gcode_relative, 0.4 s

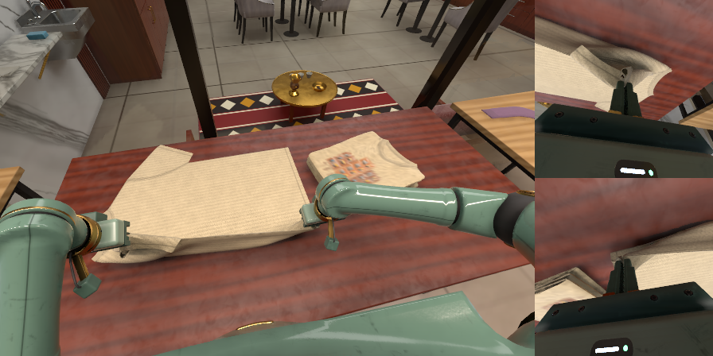R 380 -202 81, 20 0 -98, -4 100 0, 3. L 360 276 193, 33 1 -94, -4 100 0, 3. Base. Head -10 52. Camera 108 -13 676, 61 -11 -79, -17 -98 0

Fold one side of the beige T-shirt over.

T1 G91 G1 X23.9 Y0.3 Z-3.6 A0.0 B5.1 C-0.1 S2.7
T2 G91 G1 X41.3 Y2.4 Z-21.4 A-0.2 B1.8 C0.0 S2.5
